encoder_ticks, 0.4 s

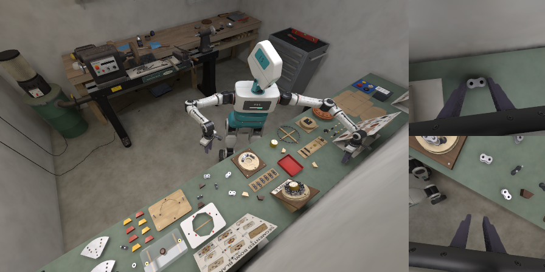R joints 105 61 -90 92 98 -104 -23, 468 -368 1030, 0 0 -100, 82 -58 0, 30. L joints 90 80 -98 57 91 -70 14, 440 716 884, 19 15 -97, 59 -81 0, 54. Torso joints 346. Base. Camera 1167 -365 2095, -61 -3 -79, -3 100 -1
3248,2747,1029,3095,3163,870,1784,30,3076,2959,931,2698,3080,1254,2205,54,346,0,0,2048

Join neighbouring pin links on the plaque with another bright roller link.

3248,2747,1029,3095,3163,870,1784,30,3076,2959,931,2698,3081,1254,2205,43,346,0,0,2048
